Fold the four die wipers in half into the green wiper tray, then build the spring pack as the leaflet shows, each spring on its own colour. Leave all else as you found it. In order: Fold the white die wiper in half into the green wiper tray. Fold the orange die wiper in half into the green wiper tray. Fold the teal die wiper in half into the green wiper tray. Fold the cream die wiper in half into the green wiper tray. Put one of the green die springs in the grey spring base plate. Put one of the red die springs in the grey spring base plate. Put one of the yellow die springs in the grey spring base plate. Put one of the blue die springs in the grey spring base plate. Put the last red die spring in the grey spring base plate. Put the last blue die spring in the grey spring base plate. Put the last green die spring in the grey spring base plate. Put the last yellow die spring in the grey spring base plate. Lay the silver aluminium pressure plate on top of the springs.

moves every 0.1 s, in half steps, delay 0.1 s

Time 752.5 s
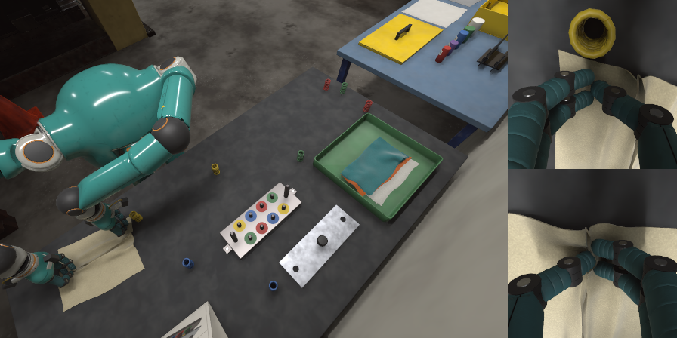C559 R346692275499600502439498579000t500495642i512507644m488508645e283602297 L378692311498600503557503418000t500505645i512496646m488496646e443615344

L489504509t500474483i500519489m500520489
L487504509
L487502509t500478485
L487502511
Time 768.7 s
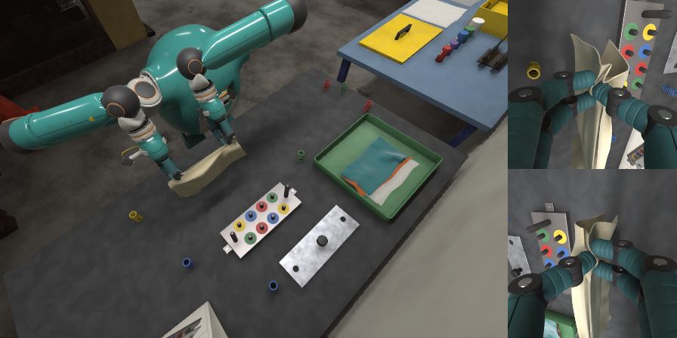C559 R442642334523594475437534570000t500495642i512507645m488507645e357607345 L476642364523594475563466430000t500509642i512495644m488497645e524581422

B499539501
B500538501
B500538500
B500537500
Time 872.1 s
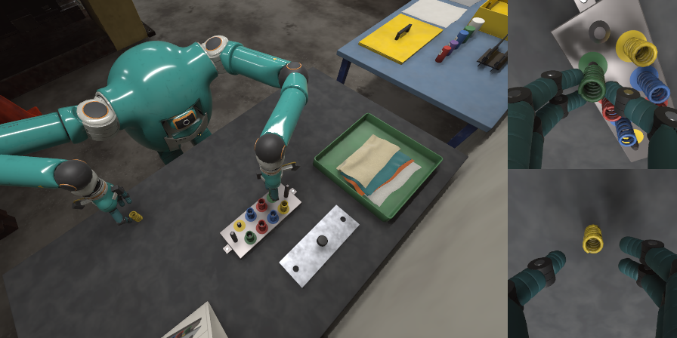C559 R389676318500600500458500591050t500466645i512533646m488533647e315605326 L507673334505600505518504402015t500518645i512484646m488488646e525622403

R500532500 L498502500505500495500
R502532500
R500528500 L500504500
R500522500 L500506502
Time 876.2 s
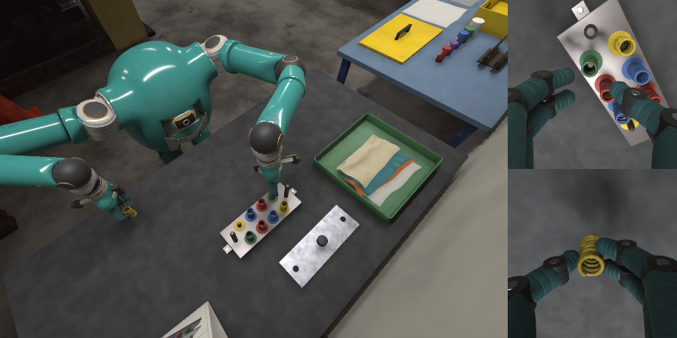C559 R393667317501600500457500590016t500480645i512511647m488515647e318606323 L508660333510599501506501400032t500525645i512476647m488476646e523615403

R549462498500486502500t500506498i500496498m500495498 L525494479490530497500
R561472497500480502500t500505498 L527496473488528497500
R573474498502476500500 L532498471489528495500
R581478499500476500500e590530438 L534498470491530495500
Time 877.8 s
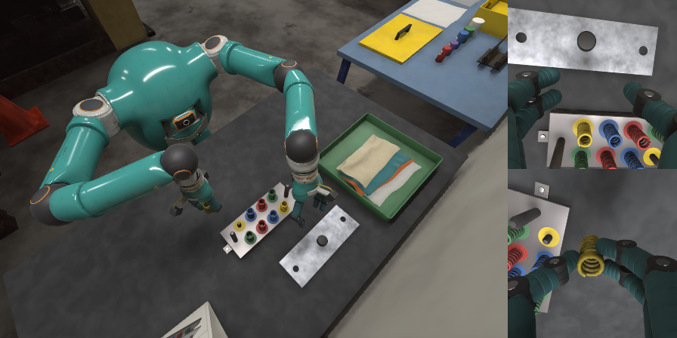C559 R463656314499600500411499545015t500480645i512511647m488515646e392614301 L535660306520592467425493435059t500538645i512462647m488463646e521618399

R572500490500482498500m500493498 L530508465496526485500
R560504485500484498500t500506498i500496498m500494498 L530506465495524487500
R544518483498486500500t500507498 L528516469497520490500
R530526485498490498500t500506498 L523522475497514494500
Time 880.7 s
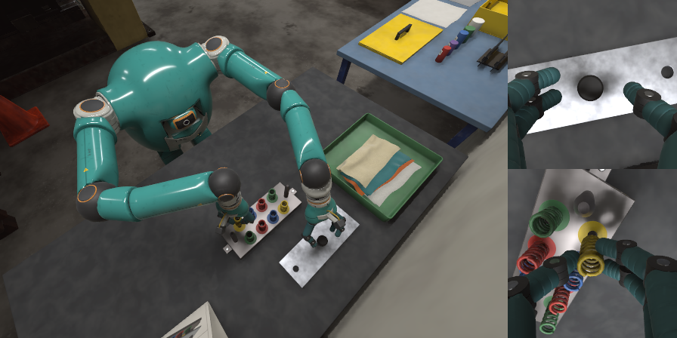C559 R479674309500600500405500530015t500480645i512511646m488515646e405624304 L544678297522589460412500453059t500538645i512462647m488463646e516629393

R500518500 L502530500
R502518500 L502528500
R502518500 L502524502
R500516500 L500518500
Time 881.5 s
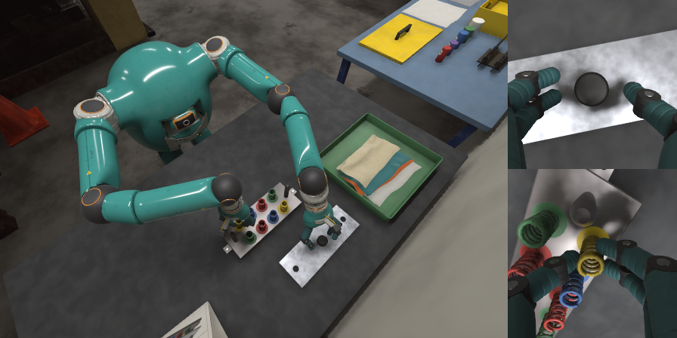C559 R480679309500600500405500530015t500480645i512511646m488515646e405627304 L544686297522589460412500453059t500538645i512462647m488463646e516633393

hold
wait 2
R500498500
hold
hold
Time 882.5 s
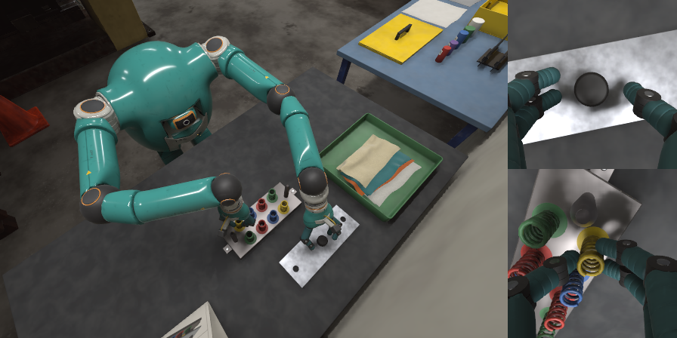C559 R479679309500600500405500530016t500480645i512511646m488515646e405626304 L544686297522589460412500453059t500538645i512462647m488463646e516633393

Rt500499500i500501500m500501500 Lt500495500i500505500
Rt500498500i500502500m500502500 Lt500495500i500505500m500505500
Rt500497500i500504500m500503500 Lt500495500i500505500m500505500
Rt500496500i500505500m500504500 Lt500495500i500505500m500505500
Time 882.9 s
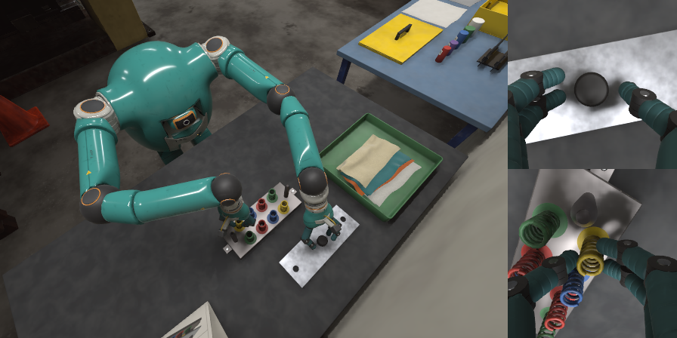C559 R480679309500600500405500530019t500478645i512512646m488517646e405626304 L544686297522589460412500453047t500532646i512468647m488468647e516633393

Rt500495500i500511500m500507500 Lt500495500i500505500m500505500
Rt500498500m500506500 Lt500495500i500505500m500505500
Lt500495500i500505500m500505500
Lt500495500i500505500m500505500
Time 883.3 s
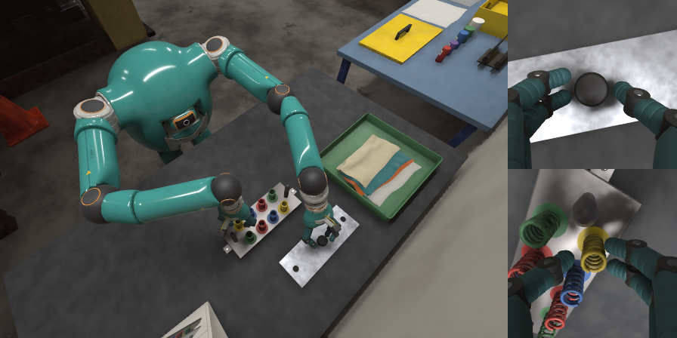C559 R480679309500600500405500530031t500474646i512522646m488523647e405626304 L544686297522589460412500453036t500526646i512474647m488474647e516633393

Ri500502500m500501500 Lt500495500i500505500m500505500
Ri500501500 Lt500495500i500505500m500505500
Lt500495500i500505500m500505500
Lt500501500i500505500m500501500
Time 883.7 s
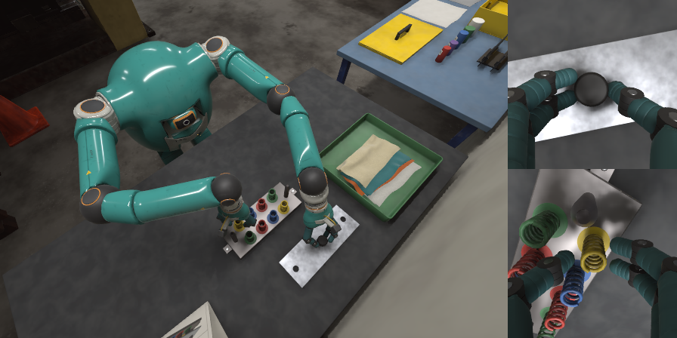C559 R480679309500600500405500530033t500474646i512524647m488524647e405626304 L544686297522589460412500453026t500522646i512479647m488478647e516633393

Lt500498500i500501500
Lt500487495i500508497m500510497
Lt500476490i500516494m500518494
Li500516494
Lt500478490i500516494m500518493
R502498500
R502486500
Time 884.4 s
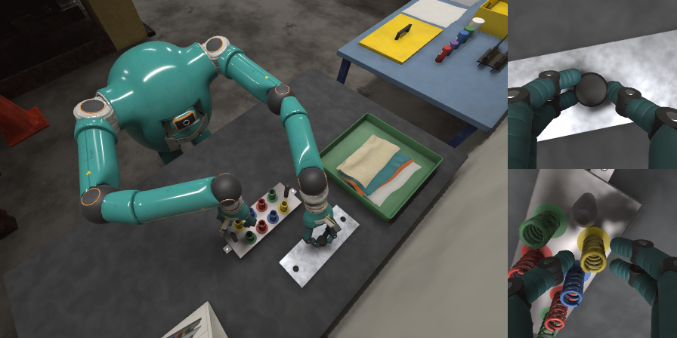C559 R480679309500600500405500530033t500474646i512524647m488524647e405626304 L544686297522589460412500453022t500520645i512482646m488480646e516633393

R500468500 Lm500517494
R498448500
R498434502
R491432507500502500500e498460504
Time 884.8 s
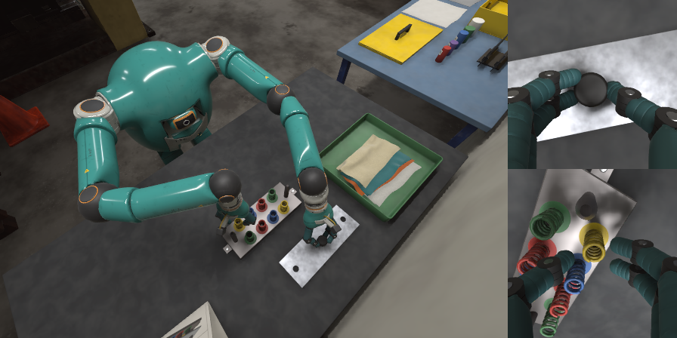C559 R479670309500600500405500530033t500474646i512524647m488524647e406622305 L544686297522589460412500453022t500520645i512482646m488480646e516633393

R483440510500508498500e484466498
R475460509502516496500e471478493
R467482504503524494500
R459494503503530492500 Lt500477489i500517493m500518493
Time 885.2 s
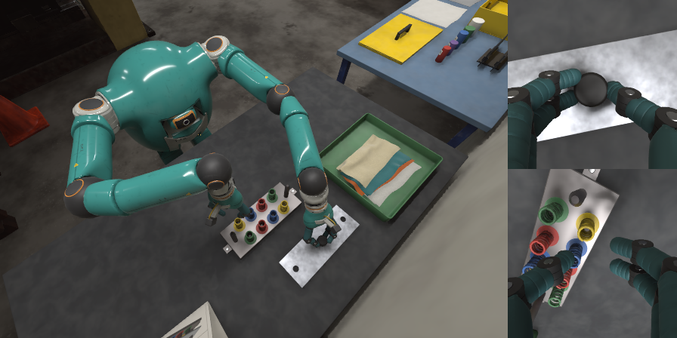C559 R475659311503600501408502539033t500474646i512524647m488524647e400616303 L544686297522589460412500452022t500520645i512482646m488480646e515632393

R451498504505530491500
R447494502505528491500 L500500500
R443496501505530493500t500496500i500504500m500504500 Lt500477490
R441498501503530492500t500488500i500513500m500513500
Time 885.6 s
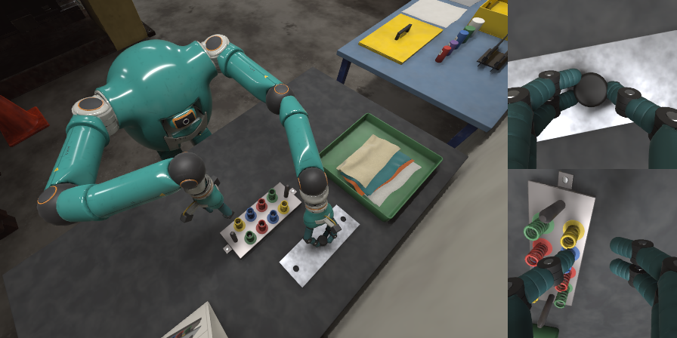C559 R465658312510599502419507559033t500474646i512524647m488524647e385617299 L544686297522589460412500453022t500520645i512482646m488480646e515632393

R439500503503528492500t500480500i500520500m500520500
R441500505505528493500t500475500i500526500m500526500 L500496500
R445500506507528491500t500481500 L500492500
R447500504507528491500 L500488500t500476489i500518493m500520493
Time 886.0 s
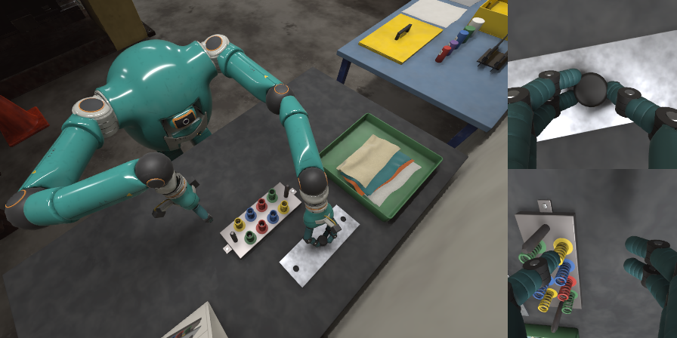C559 R452658312517599502435510575077t500452646i512547647m488546647e368617298 L544686297522589460412500453022t500520645i512482646m488480646e515632393

R445502502509528493500 L500486500t500473487i500520492m500522492
R445502502509528493500 L498484500t500470485i500522490m500524490
R446500500509528491500 L498484502
R446500500509528491500 L498484502
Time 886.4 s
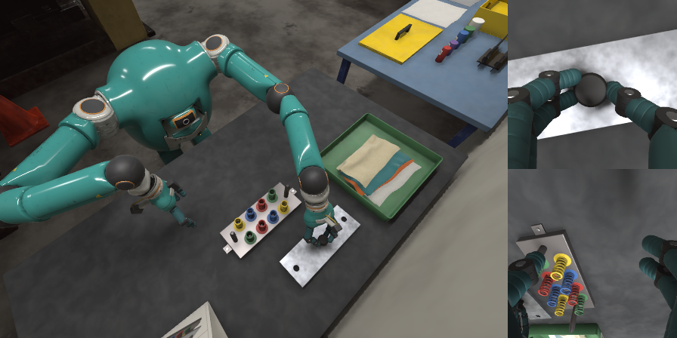C559 R440658313524597503453509588091t500446646i512554647m488554647e351616301 L544684297522589460412500453021t500519645i512482646m488480647e516631393

R445502502511528491500 L498480502t500471485
R443504501511526491500 L496476504
R444504499509526491500 L496474504
R448504500507526493500 L496476504
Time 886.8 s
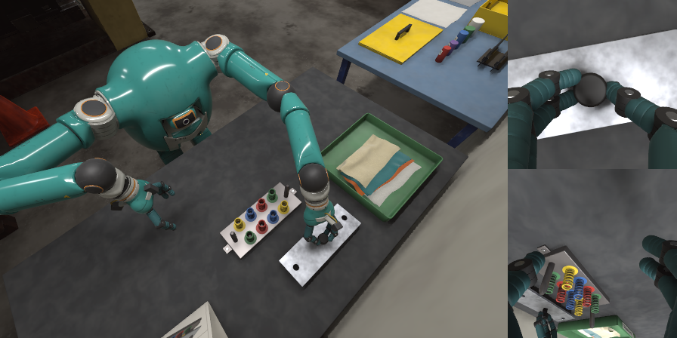C559 R427659313533594504476504597091t500445646i512554647m488554647e333612309 L544680297522589460412500453021t500519645i512482646m488480647e516629394

R452504500507522493500 L494478503
R462504500507518495500 L496482504
R472504499504512496500e468492531 L496484502
R486502500502506498500
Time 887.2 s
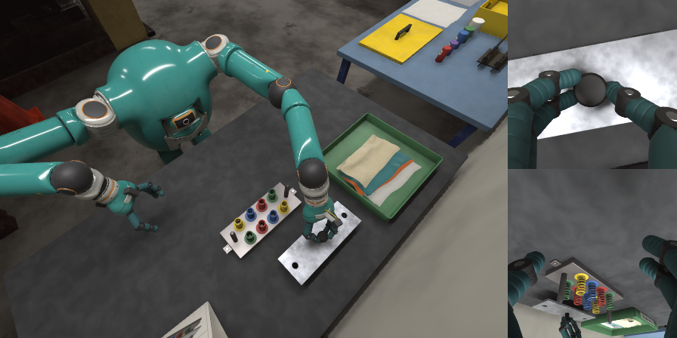C559 R418660312537593503490500600091t500445646i512554647m488554647e322607318 L543676298522589459412500453021t500519645i512482646m488480647e517627395

hold
hold
hold
hold
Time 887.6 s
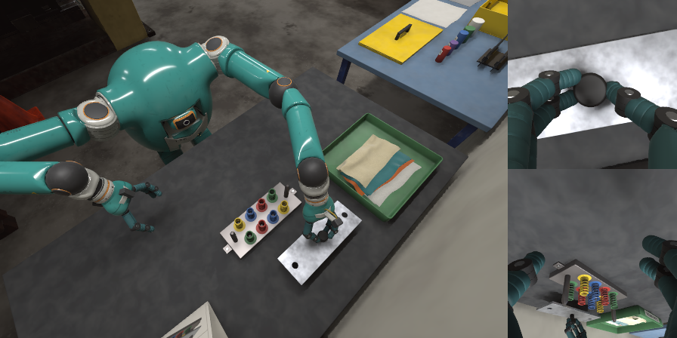C559 R418660313538593503491500600091t500445646i512554647m488554647e322607319 L543676297522589460412500453021t500519645i512482646m488480647e518628395

hold
R498502500
hold
hold
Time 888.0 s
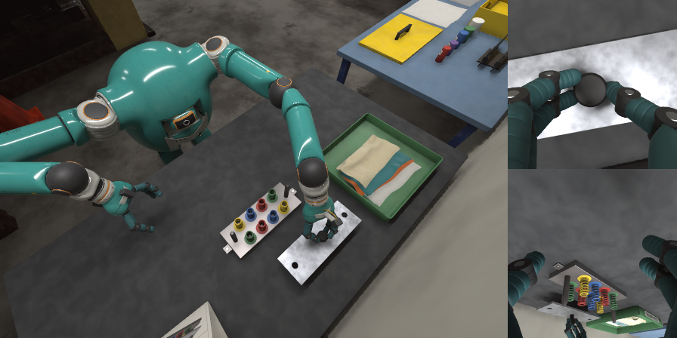C559 R418660312538593503491500600091t500445646i512554647m488554647e322607319 L543676297522589460412500453021t500519645i512482646m488480647e518628395

hold
L498486502
L496474504502500500500
L491462505
L485458504504500500500
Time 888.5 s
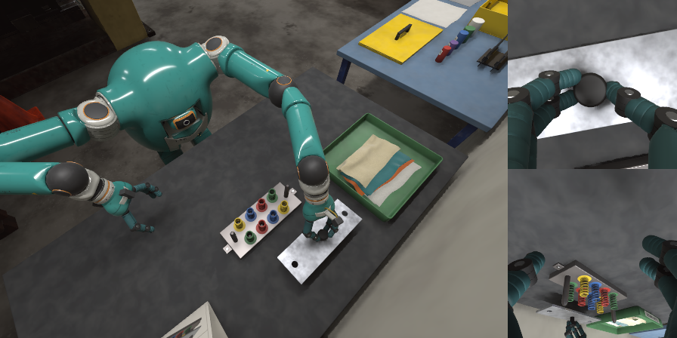C559 R418660312538593503491500600091t500445646i512554647m488554647e322607319 L542671298522589461412500453021t500519645i512482646m488480647e517625395

L481454508
L475456509504500500500
L474460513
L468466514
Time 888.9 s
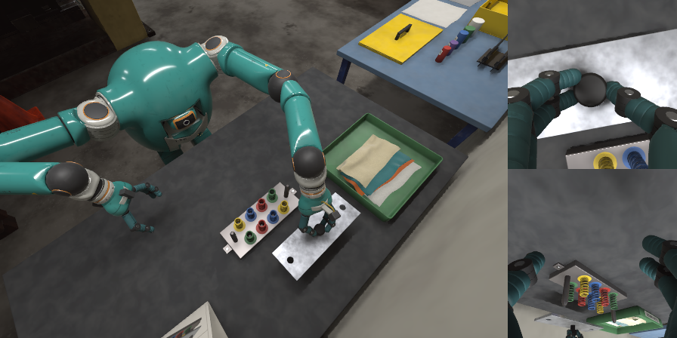C559 R418660312538593503491500600091t500445646i512554647m488554647e322607319 L537664300521590463412501453021t500519645i512482646m488480647e517620395

L464472518
L457474521
L453476523502500500500
L449480522
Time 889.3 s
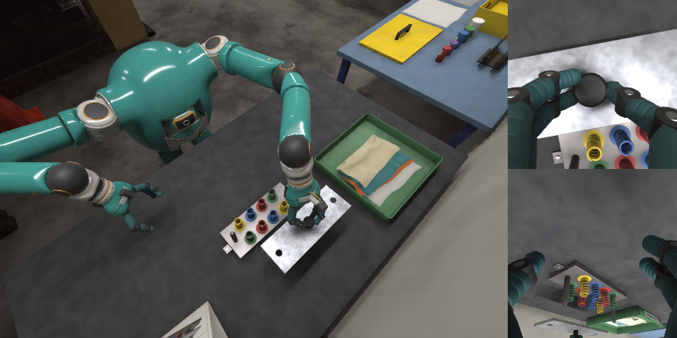C559 R418660312538593503491500600091t500445646i512554647m488554647e322607319 L528658304522590463412502452021t500519645i512482646m488480647e520617399

L449486520
L453492521500500500500
L453496523
L453498523
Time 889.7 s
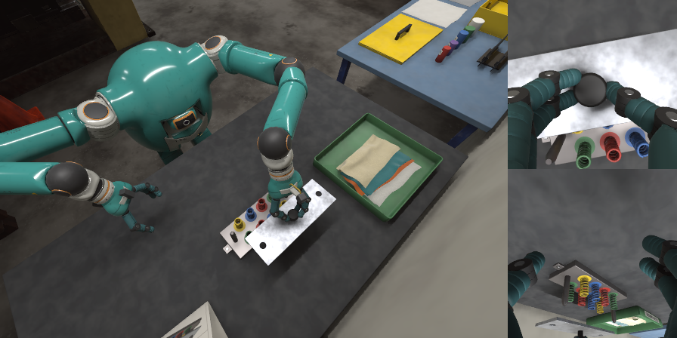C559 R418660312538593503491500600091t500445646i512554647m488554647e322607319 L517657309522590463412502452021t500519645i512482646m488480647e522615402

L451496520m500525489
L453494523
L453494523
L455496523
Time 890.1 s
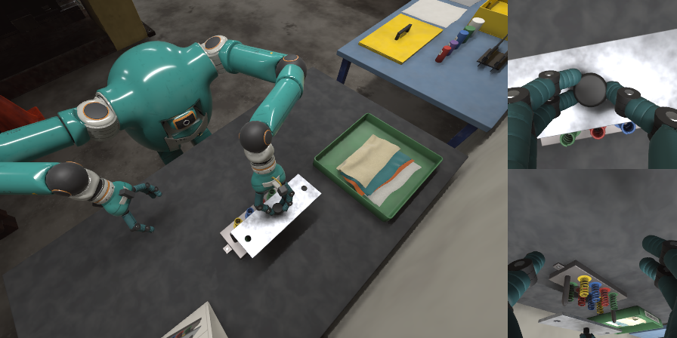C559 R418660312538593503491500600091t500445646i512554647m488554647e322607319 L506657314522590463412502452021t500519645i512482646m488480647e523614403

L457498521
L462500518
L468502512
L479502510
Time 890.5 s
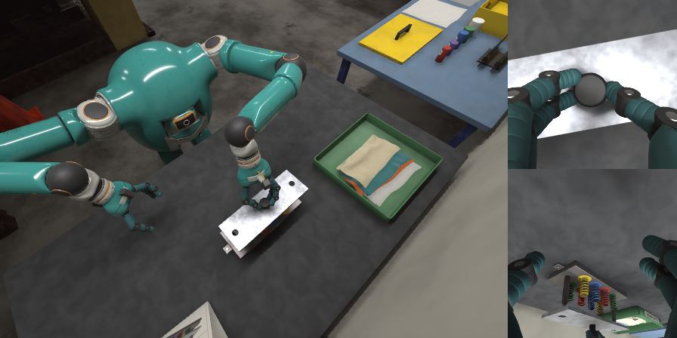C559 R418660312538593503491500600091t500445646i512554647m488554647e322607319 L498658317522590463412502452021t500519645i512482646m488480647e523614403

L491500507
hold
hold
hold
L498500500
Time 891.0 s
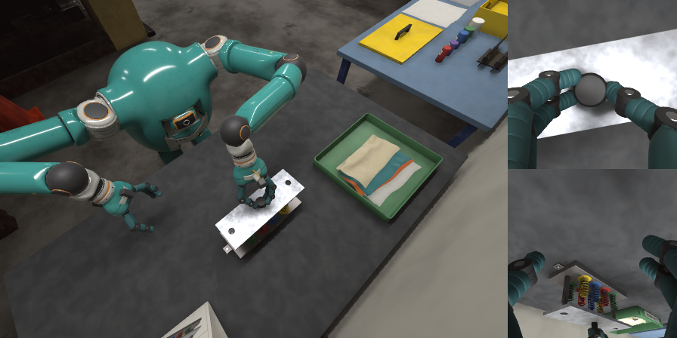C559 R418660312538593503491500600091t500445646i512554647m488554647e322607319 L498658318522591463412502452021t500519645i512482646m488480647e523614403

L498506498502500500500
L498506500
L498504502
L498504502
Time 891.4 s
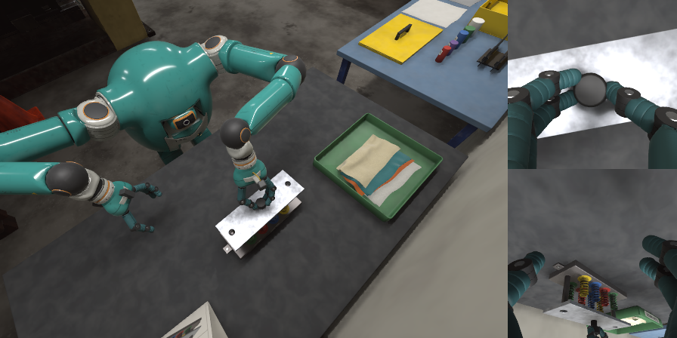C559 R418660312538593503491500600091t500445646i512554647m488554647e322607319 L497660317522591464412502452021t500519645i512482646m488480647e523615402

L500508500
L498508500
L498508502
L498506502
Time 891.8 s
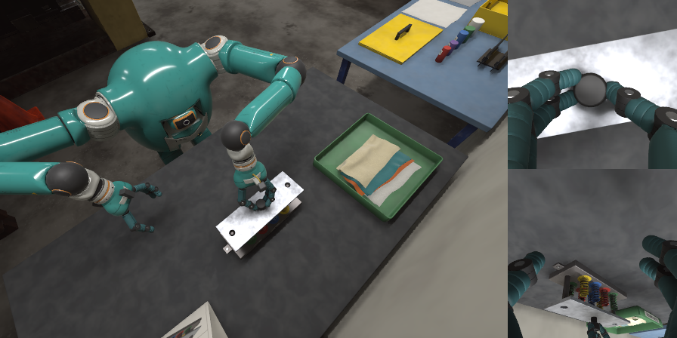C559 R418660312538593503491500600091t500445646i512554647m488554647e322607319 L497662317522591464412502452021t500519645i512482646m488480647e523616402

L500504502
hold
hold
hold
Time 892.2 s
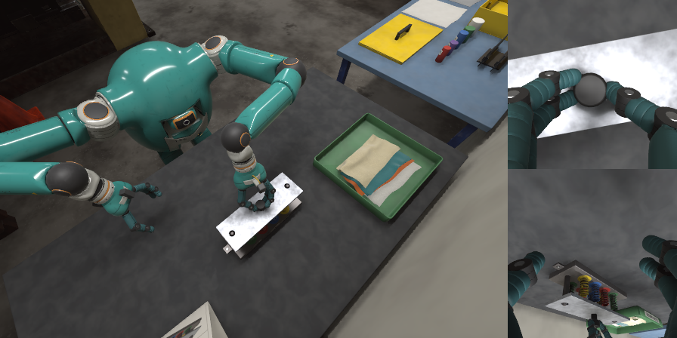C559 R418660312538593503491500600091t500445646i512554647m488554647e322607319 L497664318522591464412502452021t500519645i512482646m488480647e523617402

L500498500
L500500500
L500504502
L500508502
L500510500t500472486i500523490
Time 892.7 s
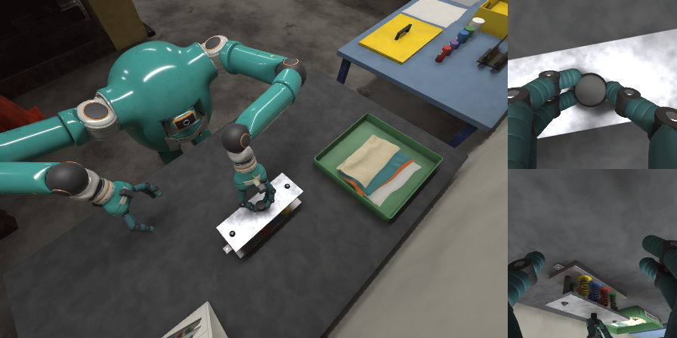C559 R418660312538593503491500600091t500445646i512554647m488554647e322607319 L497665318522591464412502452021t500519645i512482646m488480647e523618402

L500510500
L500508500
L500508502
L498504502
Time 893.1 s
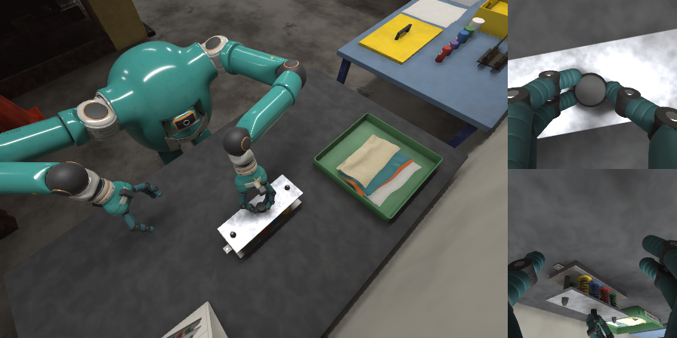C559 R418660312538593503491500600091t500445646i512554647m488554647e322607319 L498668317522591464412502452021t500519645i512482646m488480647e524619402

L500502502
L500500500
hold
hold
L500504500t500486495i500511496m500513496
